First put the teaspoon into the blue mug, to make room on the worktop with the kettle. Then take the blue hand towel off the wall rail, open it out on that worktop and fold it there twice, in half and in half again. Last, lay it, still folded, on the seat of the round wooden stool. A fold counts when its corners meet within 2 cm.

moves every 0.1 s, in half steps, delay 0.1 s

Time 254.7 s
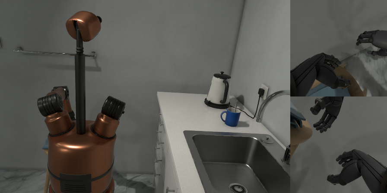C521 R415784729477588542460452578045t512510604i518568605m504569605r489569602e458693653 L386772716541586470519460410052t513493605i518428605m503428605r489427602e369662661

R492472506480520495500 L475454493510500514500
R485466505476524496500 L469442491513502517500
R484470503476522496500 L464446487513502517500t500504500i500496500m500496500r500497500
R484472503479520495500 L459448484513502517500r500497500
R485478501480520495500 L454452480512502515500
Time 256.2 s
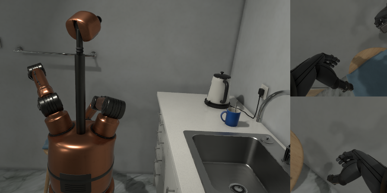C521 R401771729499600500504500600045t512510604i518568605m504569605r489569602e435674655 L344738698500600500525500403070t513502605i518419605m503419605r489419602e338622645

hold
hold
R510480491t500495500i500506500m500505500r500506500 L496472488t500506500i500495500m500494500r500494500
R522460485t500490500i500510500m500510500r500510500e494412523 L492446476t500509499i500494500m500491500r500491500
R530448481i500509500r500509500e491404520 L490434469i500493499
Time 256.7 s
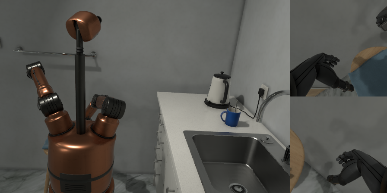C521 R402768728499600499505501600051t512508604i518571605m504571605r489572602e436671656 L343734696500600500525500403077t512506605i518416606m503416605r489416602e337619643

R529452478e498414512 L490436469
R528454480e506424508 L489438471500500500500
R528454480 L491438471
R526452480 L489438471
R529452478t500494500i500506500m500506500r500506500 L490442473
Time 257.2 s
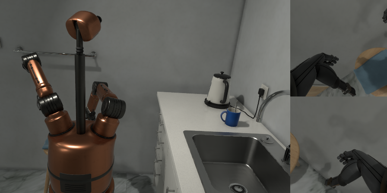C521 R411754722499600500505500600065t512500604i518578605m504578605r489579602e437645660 L340715687500600500524500403081t512511603i518411604m503411605r489410602e337600629

R536448475500498500500t500489499i500511499m500511500r500509500 L495464483
R547444470500496500500
R552442465498496499500r500506500
R552440465498496499500
R551440465500496500500
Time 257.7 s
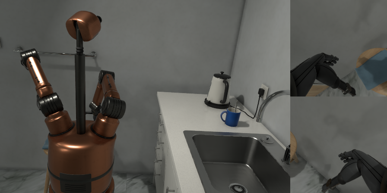C521 R424738714499600500502500600081t512490603i518589604m503589605r489590602e449625660 L339710685500600500524500403081t512511603i518411604m503411605r489410602e338596626

R551442465500496500500
R552442465498496499500
R552440465498494499500
R550440467
R547446468500496500500
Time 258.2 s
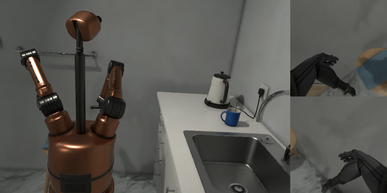C521 R436723705499600500497500600081t512489603i518589604m503589605r489590602e461611656 L339710685500600500524500403081t512511603i518411604m503411605r489410602e338596626

R530468481
R509488493
hold
hold
hold
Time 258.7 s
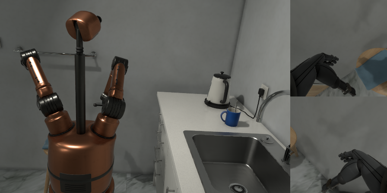C521 R441718702499600500496500600081t512489603i518589604m503589605r489590602e468603652 L339710685500600500524500403081t512511603i518411604m503411605r489410602e338596626

hold
hold
hold
hold
hold
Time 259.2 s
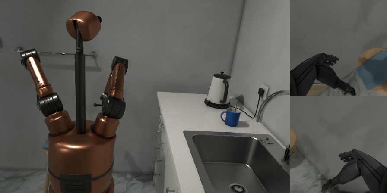C521 R441718702500600500496500600081t512489603i518589604m503589605r489590602e467603652 L339710685500600500524500403081t512511603i518411604m503411605r489410602e338596626

hold
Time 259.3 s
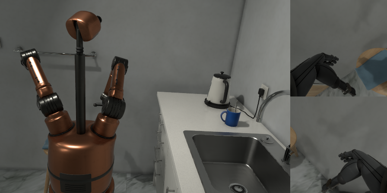C521 R441718702500600500496500600081t512489603i518589604m503589605r489590602e467603652 L339710685500600500524500403081t512511603i518411604m503411605r489410602e338596626

hold
hold
hold
hold
hold
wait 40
done
